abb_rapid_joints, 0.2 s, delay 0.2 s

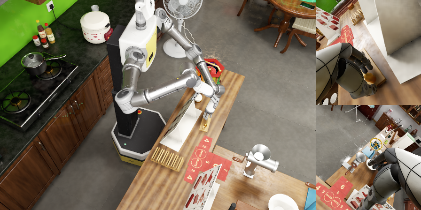R joints 71 95 -41 101 -88 80 -153, 559 -400 643, 0 0 -100, 100 0 0, 104, tips 9 -10 133, 25 112 135, 6 113 135, -11 113 131. L joints 46 12 -60 61 79 -55 -61, 590 -46 32, 0 0 -100, 17 99 0, 37, tips 14 -24 134, 26 -77 135, 6 -77 135, -11 -44 71. Torso joints 931. Base. Camera 603 -1410 1898, -17 57 -80, 95 30 1
T_ROB_R: MoveAbsJ [70.6,95.5,-41.4,101.0,-88.3,79.5,-152.8], vmax, fine, tool0;
T_ROB_R: g_MoveTo 103.7;
T_ROB_R: Set_thumb [8.8,-9.9,133.1];
T_ROB_R: Set_index [24.9,112.3,134.9];
T_ROB_R: Set_middle [6.5,112.6,135.3];
T_ROB_R: Set_ring [-11.4,113.1,131.3];
T_ROB_L: MoveAbsJ [45.5,12.3,-60.0,61.2,79.1,-55.4,-61.2], vmax, fine, tool0;
T_ROB_L: g_MoveTo 36.7;
T_ROB_L: Set_thumb [14.2,-24.1,133.9];
T_ROB_L: Set_index [25.6,-76.7,135.0];
T_ROB_L: Set_middle [6.4,-77.2,135.4];
T_ROB_L: Set_ring [-10.6,-43.6,71.3];
Set_torso [930.8];
Set_base [0.0,0.0,0.0];

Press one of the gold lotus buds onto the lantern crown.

T_ROB_R: MoveAbsJ [70.6,95.5,-41.4,100.9,-88.3,79.5,-152.9], vmax, fine, tool0;
T_ROB_R: Set_index [24.9,112.2,134.9];
T_ROB_R: Set_middle [6.5,112.5,135.3];
T_ROB_R: Set_ring [-11.4,113.0,131.4];
T_ROB_L: MoveAbsJ [45.5,12.3,-60.0,61.3,79.0,-55.3,-61.1], vmax, fine, tool0;
T_ROB_L: g_MoveTo 28.1;
T_ROB_L: Set_thumb [15.2,-28.1,133.9];
T_ROB_L: Set_index [25.6,-72.7,135.0];
T_ROB_L: Set_middle [6.4,-72.2,135.4];
T_ROB_L: Set_ring [-10.6,-43.6,71.4];
